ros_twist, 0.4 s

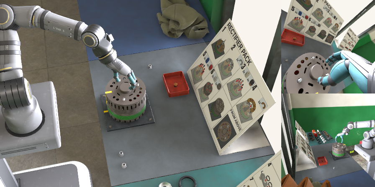R 444 -9 164, 0 0 -100, 72 -69 0, 47, tips 13 10 104, 20 69 105, 6 70 105. Base. Camera 315 -1001 1279, 12 64 -76, 98 -21 -2

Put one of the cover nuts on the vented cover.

twist: {linear: {x: -0.023, y: -0.085, z: -0.003}, angular: {x: -0.01, y: 0.00, z: 0.15}}
gripper: {position: 0.037}
thumb: {thumb_x: 0.000, thumb_y: 0.014, thumb_z: 0.000}
index: {index_x: -0.001, index_y: -0.011, index_z: 0.000}
middle: {middle_x: 0.000, middle_y: -0.015, middle_z: 0.000}
cmd_vel: {linear: {x: 0.000, y: 0.000}, angular: {z: 0.000}}
